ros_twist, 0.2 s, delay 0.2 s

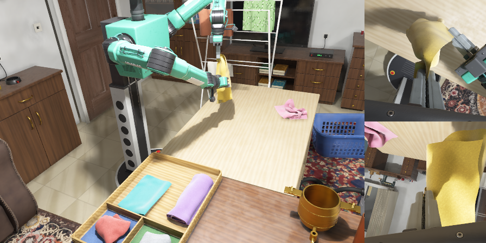R 547 91 1006, 23 86 -45, -92 5 -38, 2. L 476 131 1159, 1 0 -100, 32 -95 0, 2. Base. Camera 1076 -1330 1668, -44 74 -51, 88 47 -7

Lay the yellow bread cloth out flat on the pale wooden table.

right_twist: {linear: {x: -0.024, y: -0.074, z: 0.080}, angular: {x: -0.51, y: 0.03, z: -0.04}}
right_gripper: {position: 0.000}
left_twist: {linear: {x: 0.000, y: 0.083, z: -0.045}, angular: {x: 0.01, y: -0.10, z: -0.60}}
left_gripper: {position: 0.001}
cmd_vel: {linear: {x: 0.000, y: 0.000}, angular: {z: 0.00}}
